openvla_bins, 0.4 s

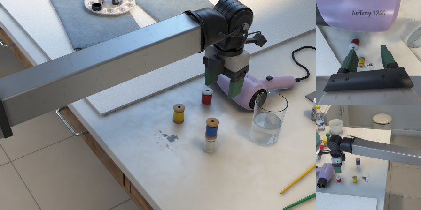R 156 -48 1177, -2 77 63, 70 46 -54, 60. Camera 793, 2 -77 -64

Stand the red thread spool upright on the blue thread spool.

108 137 162 128 128 128 163
